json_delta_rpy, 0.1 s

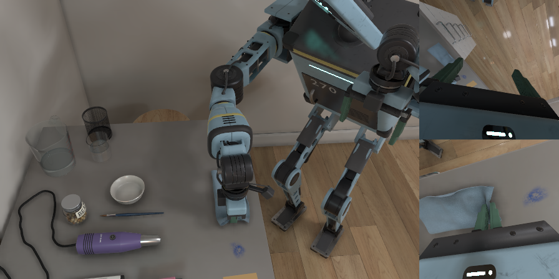R 630 -14 16, -3 -2 -100, 71 70 -4, 6. L 405 188 319, 0 0 -100, 0 100 0, 110. Camera 1143 350 917, -54 -48 -69, -66 75 0

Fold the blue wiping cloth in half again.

{"right": {"position": {"x": -0.4, "y": -0.5, "z": 1.7}, "rotation": {"roll": 2.0, "pitch": -1.5, "yaw": -0.1}, "grip": 0.01}}
